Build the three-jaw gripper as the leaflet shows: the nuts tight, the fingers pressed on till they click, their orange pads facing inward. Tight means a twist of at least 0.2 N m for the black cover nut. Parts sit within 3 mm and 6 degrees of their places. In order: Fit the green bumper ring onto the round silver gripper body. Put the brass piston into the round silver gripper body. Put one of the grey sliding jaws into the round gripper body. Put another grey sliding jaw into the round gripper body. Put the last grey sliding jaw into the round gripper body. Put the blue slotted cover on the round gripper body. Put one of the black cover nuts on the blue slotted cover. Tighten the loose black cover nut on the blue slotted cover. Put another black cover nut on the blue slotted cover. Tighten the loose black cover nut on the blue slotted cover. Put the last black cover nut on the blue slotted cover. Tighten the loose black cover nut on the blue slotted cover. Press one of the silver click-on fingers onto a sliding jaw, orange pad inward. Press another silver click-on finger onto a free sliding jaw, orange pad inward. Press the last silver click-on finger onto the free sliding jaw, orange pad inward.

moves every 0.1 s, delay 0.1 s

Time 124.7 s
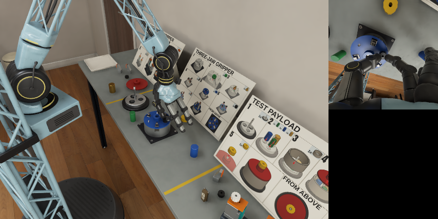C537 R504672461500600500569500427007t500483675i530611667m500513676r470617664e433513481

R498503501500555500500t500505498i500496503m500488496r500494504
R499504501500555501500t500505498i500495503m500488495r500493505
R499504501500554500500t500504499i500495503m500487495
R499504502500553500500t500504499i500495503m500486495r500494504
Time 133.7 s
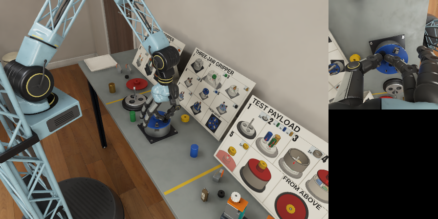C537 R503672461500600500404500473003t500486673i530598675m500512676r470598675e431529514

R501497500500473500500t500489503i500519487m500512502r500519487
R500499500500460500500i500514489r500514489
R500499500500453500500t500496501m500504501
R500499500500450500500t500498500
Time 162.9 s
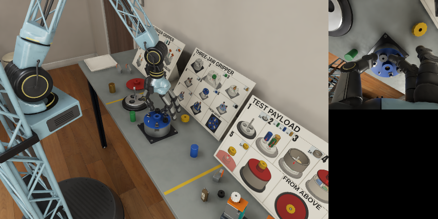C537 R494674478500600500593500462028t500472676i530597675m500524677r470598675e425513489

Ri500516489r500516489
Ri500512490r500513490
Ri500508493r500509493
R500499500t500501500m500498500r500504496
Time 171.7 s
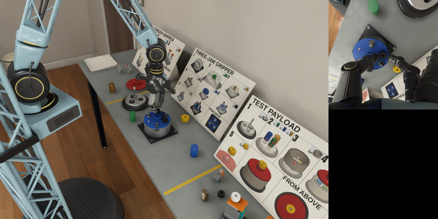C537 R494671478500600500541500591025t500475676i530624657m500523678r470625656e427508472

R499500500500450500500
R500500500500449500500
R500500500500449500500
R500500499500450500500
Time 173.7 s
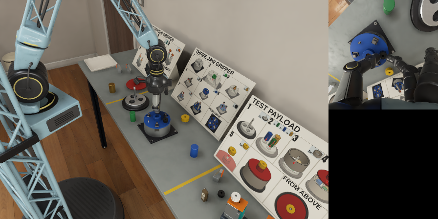C537 R494672478501600500521500598013t500480675i530615665m500517677r470615665e428508471

R499502501500554501500
R500502501500554500500
R499502500500555500500
R499502500500555500500
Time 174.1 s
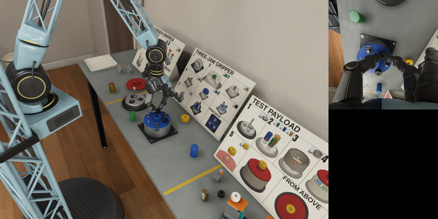C537 R494672478500600500583500556013t500480675i530614665m500516677r470615665e426510479

R500502501500555500500
R500502501500554500500
R500502501500554500500
R500502500500555500500e495510529
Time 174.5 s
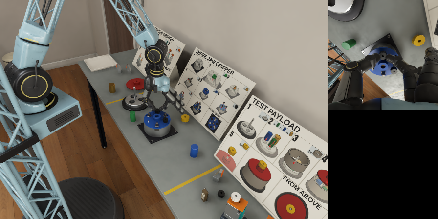C537 R494672477500600500598500483013t500480675i530614665m500516677r470615665e424511488

R500502500500555500500
R500502501500554500500
R500502500500554500500
R500502500499554500500
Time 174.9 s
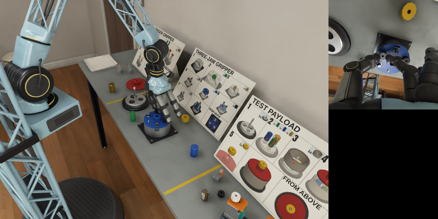C537 R494672477500600500559500419013t500480675i530614665m500516677r470615665e422515499

R500502500499553500500
R500502500500552500500
R500502499500552500500e496519533
R501502499499552500500t500504499m500497500r500499501
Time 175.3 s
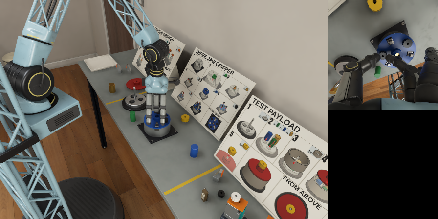C537 R494672477500600500488500401012t500480675i530614665m500516677r470615665e420520510

R501502500499551500500
R501503499499549500500
R500503499500543500500r500502498
R500502500500534500500
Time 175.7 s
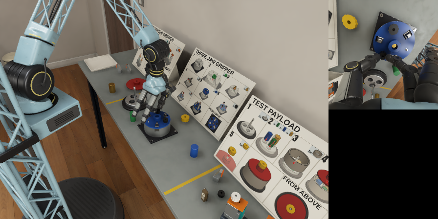C537 R494672478500600500426500433012t500480675i530614665m500516677r470615666e418529522

R500502499500520500500
Rr500498501
hold
hold
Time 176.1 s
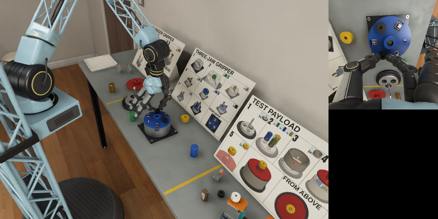C537 R494672478500600501409500459012t500480675i530614665m500516677r470616664e417532527

R500500499t500503499m500498499
R500497499499498500500t500501500m500499500r500501499
R500497499499486500500t500499500m500501500
R500499500500473500500e500489487
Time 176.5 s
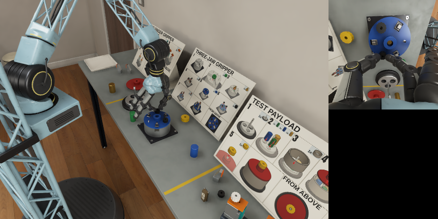C537 R494671477500600500410500456011t500481675i530614665m500515677r470614665e417532527

R501500500501461500500t500498500m500502500
R501500500500454500500t500498500m500502500
R500499500500451500500t500496500m500504500
R500499501500450500500
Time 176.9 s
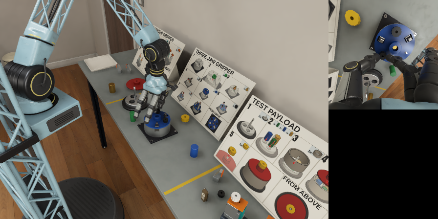C537 R494671477500600500449500414015t500479675i530614665m500518677r470615664e418526519

R500499501501450500500i500503497m500503500r500503498e504483472
R501499500501449500500i500507495m500503500r500506495
R500500500500449500500i500508494m500502501r500507495
R501499500500449500500t500499501i500507495r500506495
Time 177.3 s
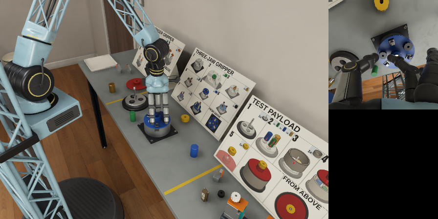C537 R494671478500600500519500402022t500476675i530619662m500522677r470619662e420519507

R500499500500448500500r500504497
R500499500500447500500i500502498
R500500500500447500500r500502499
R500500501501447500500e505492477
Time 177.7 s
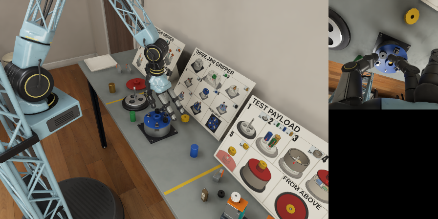C537 R494671478500600499582500442024t500475676i530624658m500523678r470624657e422513495

R500500500501447500500
R500499500500447500500
R500499500500447500500r500501499
R500500501500447500500
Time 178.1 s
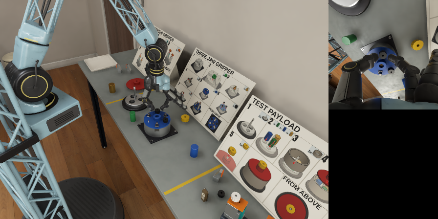C537 R494671478500600500599500515024t500475676i530624657m500523678r470623658e424510486

R500500501500447500500
R500500500500448500500
R500500500500448500500
R500500500500449500500
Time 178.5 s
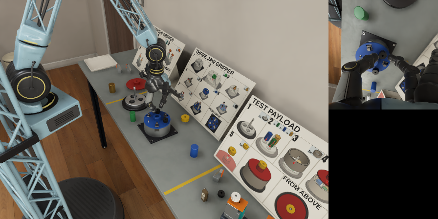C537 R494671478500600500568500573024t500475676i530624657m500523678r470623658e426509477

R499499500500450500500
R499499500500450500500e503499485
R500500500500449500500
R500500500500449500500
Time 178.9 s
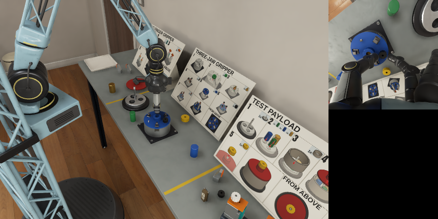C537 R494671478501600500492500600024t500475676i530624657m500523678r470623658e427508469

R500500500500450500500
R500500500500450500500
R500500500500450500500t500502500m500499500
R500501500500454500500t500506500m500495500
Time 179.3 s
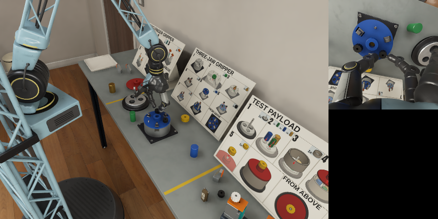C537 R494671478501600500427500568024t500475676i530624657m500523678r470623658e429507462

R500502500500461500500m500495500
R500504500500476500500t500506500m500495500
R500504500t500503499m500497499r500501499
R499503500500510500500t500505498i500497503m500492497r500499500
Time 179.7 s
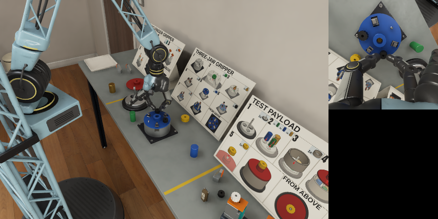C537 R494672478500600500404500528014t500481676i530624657m500518678r470623658e431508457

R499502500500526500500i500494505r500498502
R500502500500540500500t500505498r500498502e498501517
R500502500500549501500r500499500
R500502500500554501500i500496503r500499500
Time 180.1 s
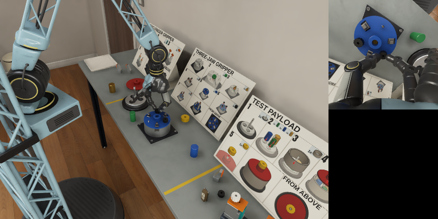C537 R494672478501600500422501563012t500481676i530619662m500517677r470619662e430508460

R500502500500555500500i500495503r500499501
R499502500500555500500i500496503r500496503
R499502500500555500500
R500502500500555500500i500499501r500498501
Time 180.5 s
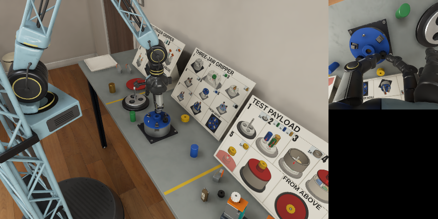C537 R494672478500600500488500599011t500481676i530614665m500516677r470616664e429508467

R499502500500555500500r500498501e496504523
R499502501500554500500
R499502501500554500500
R500503500500555500500
